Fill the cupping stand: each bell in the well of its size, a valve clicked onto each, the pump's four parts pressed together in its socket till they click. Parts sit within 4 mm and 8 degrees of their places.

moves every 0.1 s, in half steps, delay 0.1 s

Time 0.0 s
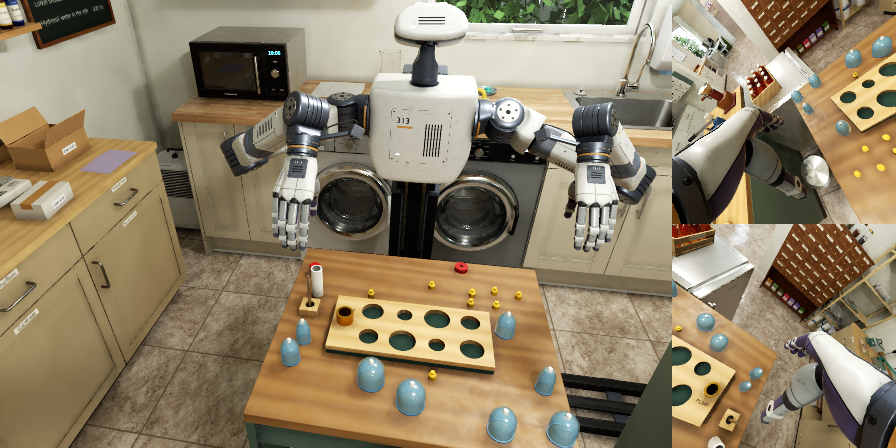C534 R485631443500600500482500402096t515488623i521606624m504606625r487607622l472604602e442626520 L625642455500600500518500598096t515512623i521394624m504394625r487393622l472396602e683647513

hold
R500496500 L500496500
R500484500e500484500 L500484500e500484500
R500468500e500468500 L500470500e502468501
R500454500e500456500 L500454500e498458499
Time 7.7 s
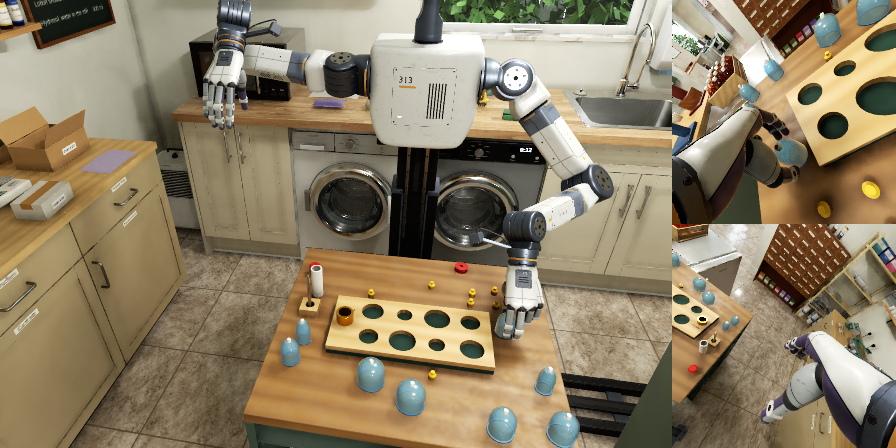C534 R443597511500600500482500402096t515488623i521606624m504606625r487607622l472604602e424588605 L595697441500600500517500599051t515486625i524420626m506420625r490460566l478461560e663655519

L499504502t500487500i500512500m500512500
L499506502
Lt500487500i500513500m500512500
Lt500495499i500503499m500501499
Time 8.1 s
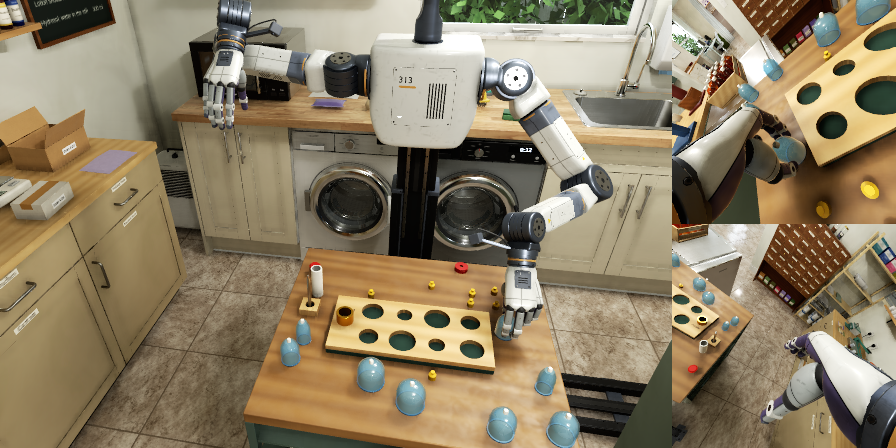C534 R443597511500600500482500402096t515488623i521606624m504606625r487607622l472604602e424588605 L595698441500600499517501599035t515479625i524428626m506429626r490460566l478461560e663655520

L499502502t501482495i499507497m500505497r500500497l501500498
Lt503470490i498513496m500510495
Lt503470489i498515496m500512495r500500497l501500497
L500496500t502479494i498512497m500509497r500500497l501500497
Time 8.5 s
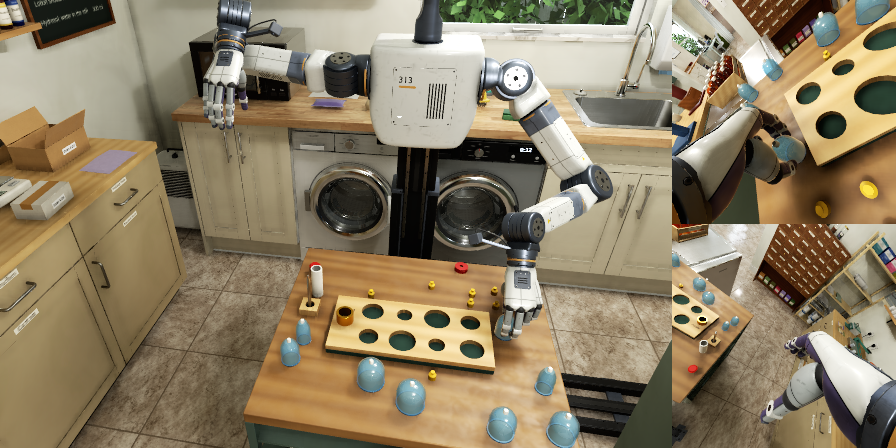C534 R443597511500600500482500402096t515488623i521606624m504606625r487607622l472604602e424588605 L595698441500600500517500599033t515476624i524427625m506428625r490460563l479461558e663655520

L500472500t502482495r500500497
L497444500r500500497l500500498e508480481
L483424504500506500500r500500497l500500498
L465424510502512501500
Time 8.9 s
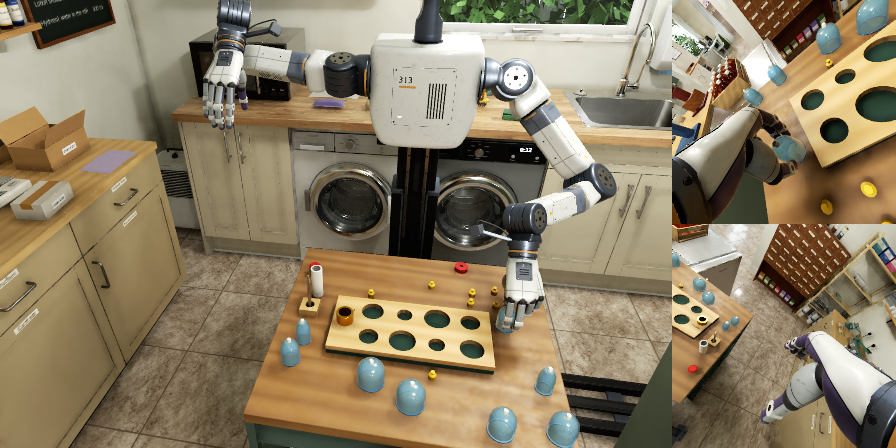C534 R443597511500600500482500402096t515488623i521606624m504606625r487607622l472604602e424588605 L594688442500600499518501598034t515477624i524428625m506429625r490460560l479461554e664652517

L439456520502516501500i499511498m500508498r500499497l500499498
L421496526500518500500
L432530522501516498500t503479494i499512497m500509497l500499498
L457540514500512500500t503481495m499508497r499499499l500499499
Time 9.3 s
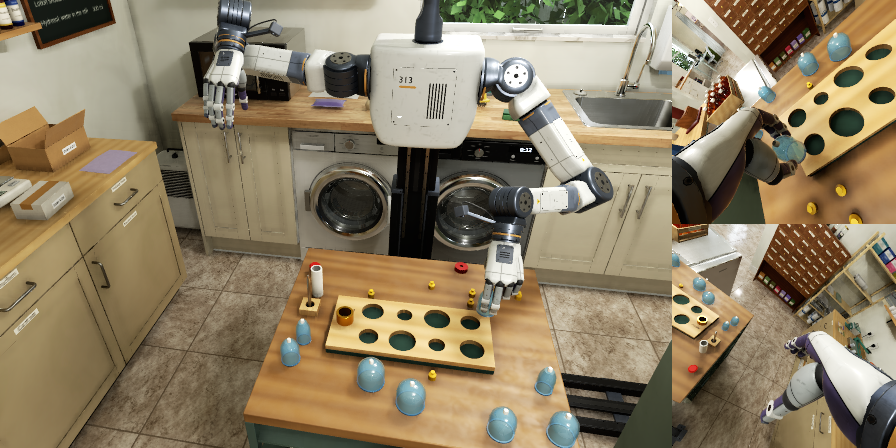C534 R442598511500600500482500402096t515488623i521606624m504606625r487607622l472604602e424588605 L580685446500600500529500596034t515477624i524427625m506428625r490459557l479460552e657654513

L481530507l500499499
Li498511498r500498499l500499499
L500502500
hold
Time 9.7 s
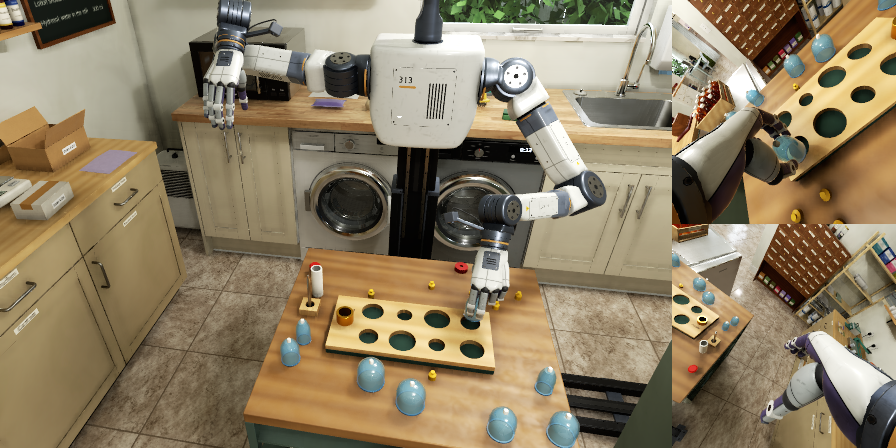C534 R443597511500600500482500402096t515488623i521606624m504606625r487607622l472604602e424588605 L578689447500600500532500595034t516477624i524427625m505429624r490458556l478459551e656656514

hold
hold
L502500501
L502504504t500481495
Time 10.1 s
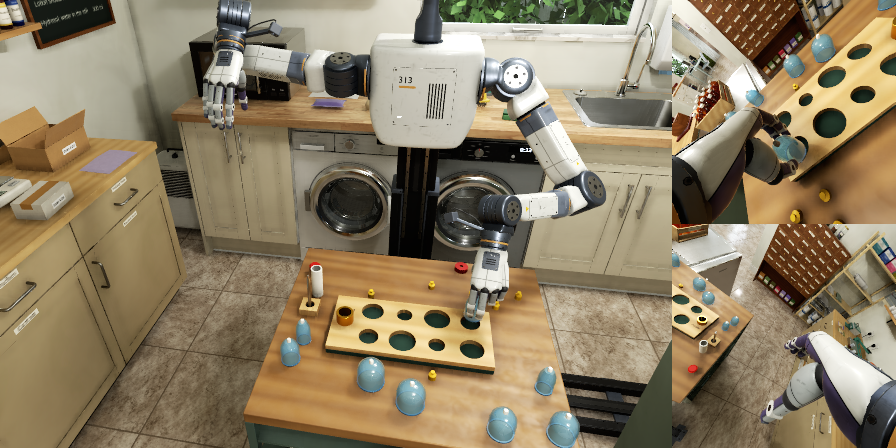C534 R442598511500600500482500402096t515488623i521606624m504606625r487607622l472604602e424588605 L578689447500600500532500595034t516477624i524427625m505429624r490457556l478459551e656656514

L502508507
L501510508
L502510507
L502510504
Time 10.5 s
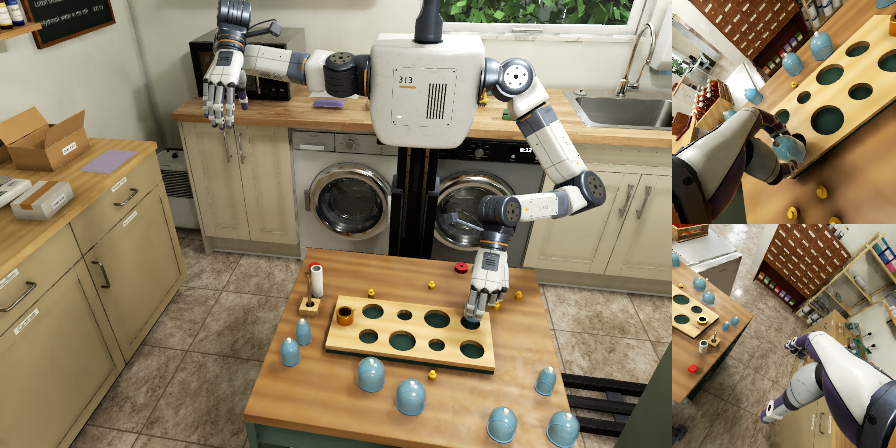C534 R443597511500600500482500402096t515488623i521606624m504606625r487607622l472604602e424588605 L578691448500600500532500595034t515477624i524427625m505429624r490457556l478459551e656656515

L502510501
L500512500
L500512500
L500516500t502479494i499512497m501508498
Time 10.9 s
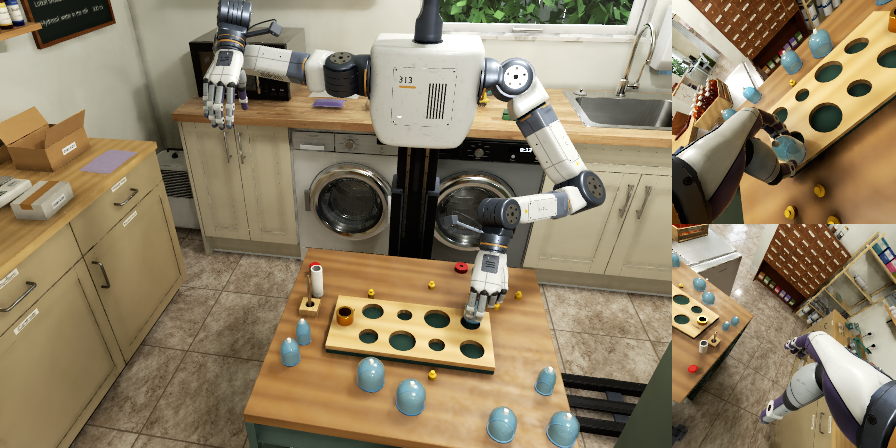C534 R443597512500600500482500402096t515488623i521606624m504606625r487607622l472604602e424588605 L578692449500600499532501595034t515477624i524427625m505429624r490457556l478459551e656657516

L500500500t503476493i499514497m501510497
Lt503475492
Li498514497
hold
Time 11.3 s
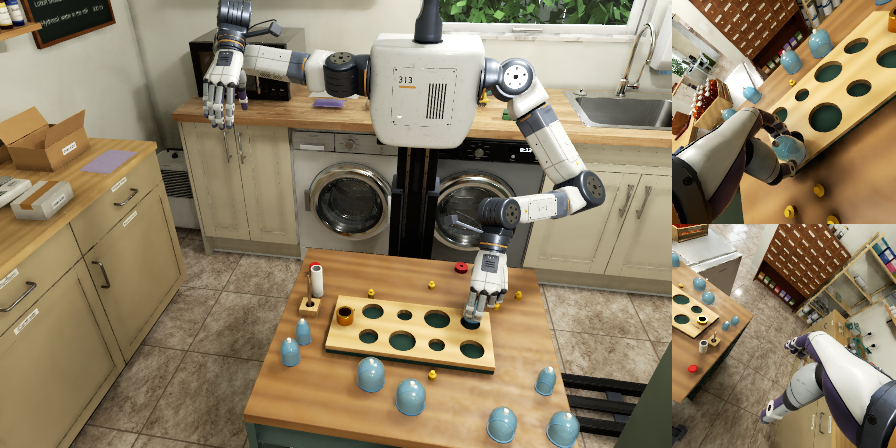C534 R443598511500600500482500402096t515488623i521606624m504606625r487607622l472604602e424588605 L578692449500600500532500595033t515476624i524428625m507429624r490457556l478459551e656657516

hold
hold
L498488499t502480495i498513497m499509498
L498478499t502482495i498512497m499508498
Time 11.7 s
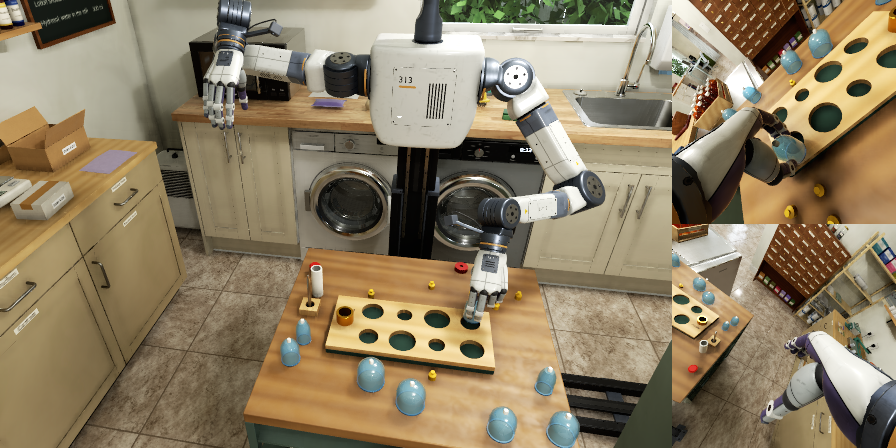C534 R443597511500600500482500402096t515488623i521606624m504606625r487607622l472604602e424588605 L578691449500600500532500595033t515476624i524427625m506428625r490457556l478459551e656657515

L498480499t502481495
L502492501
hold
hold
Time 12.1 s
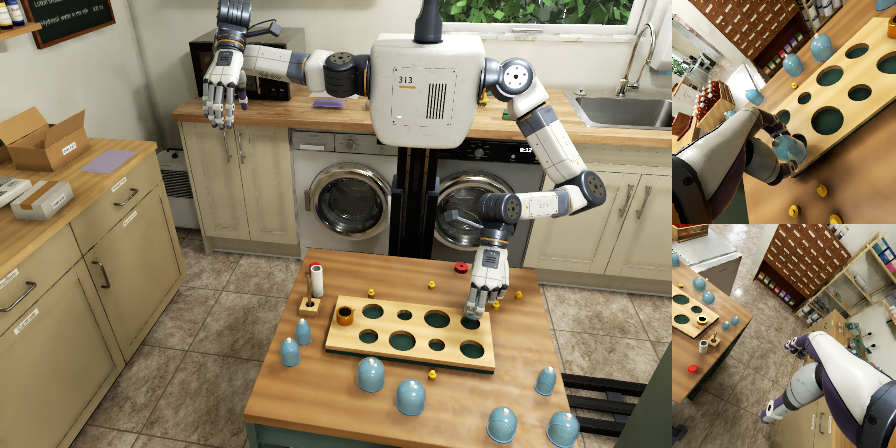C534 R443597511500600500482500402096t515488623i521606624m504606625r487607622l472604602e424588605 L578689449500600500532501595034t515477624i523427625m506429625r490457556l478459551e656656515

hold
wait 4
L498504499
L500508497
L500512497
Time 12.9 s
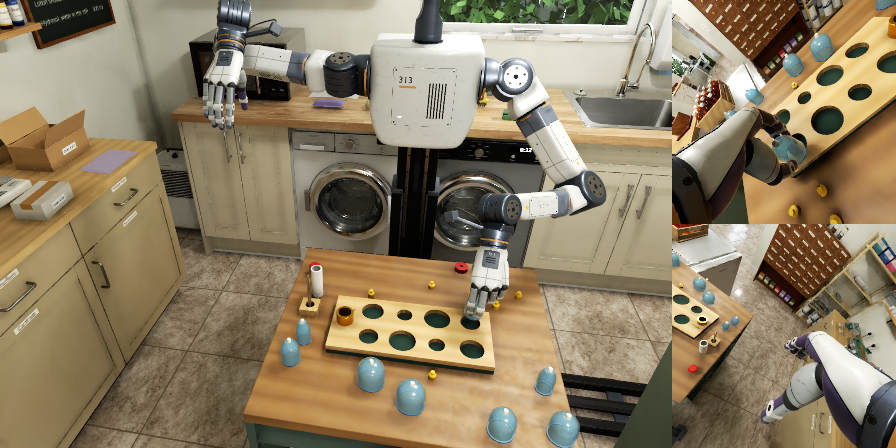C534 R443597511500600500482500402096t515488623i521606624m504606625r487607622l472604602e424588605 L578690448500600500532500595034t515477624i523427625m506429625r490457556l478459551e656656515

L500512497
L498512499
L498510499
L500510500
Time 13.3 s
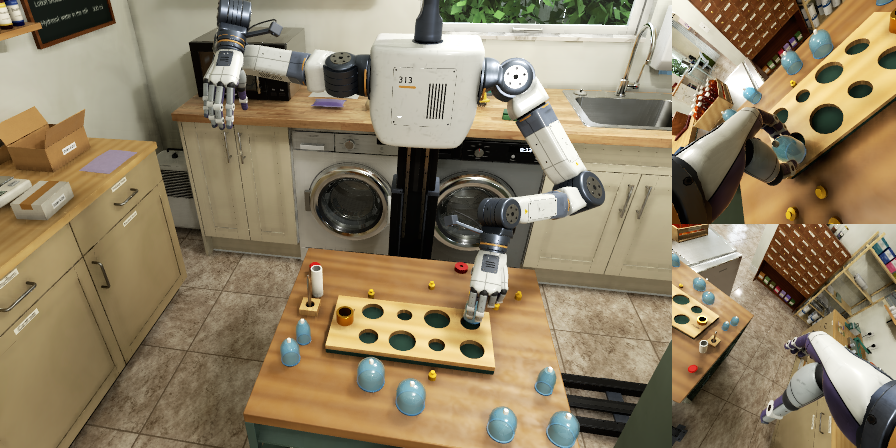C534 R443597511500600500482500402096t515488623i521606624m504606625r487607622l472604602e424588605 L578692448500600500532500595034t515477624i523428625m506429625r490457556l478459551e656657515

L500512500t502479494i499512497
L500516500t503476493i499514497m500509497
L500500500t503473492i498515497m500511497
Lt503471491i498516496m500511497
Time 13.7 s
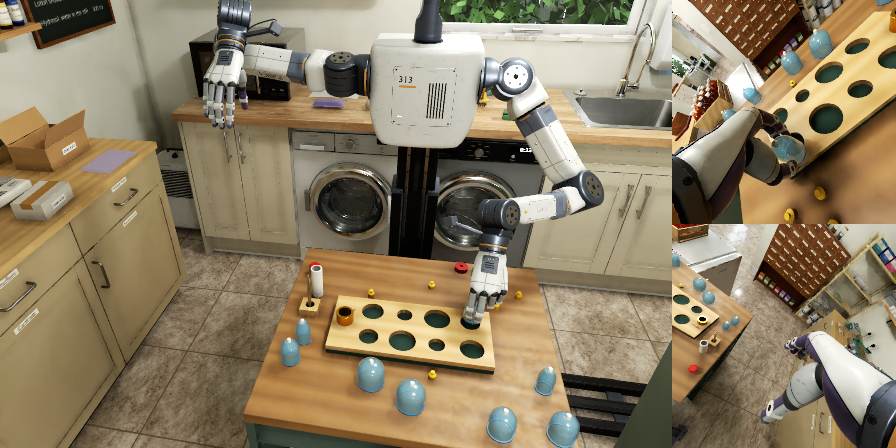C534 R443597512500600500482500402096t515488623i521606624m504606625r487607622l472604602e424588605 L578692448500600499532501595033t515477624i524428625m506429625r490457556l478459551e656657516

Lt503472491
Lm500511496
hold
hold
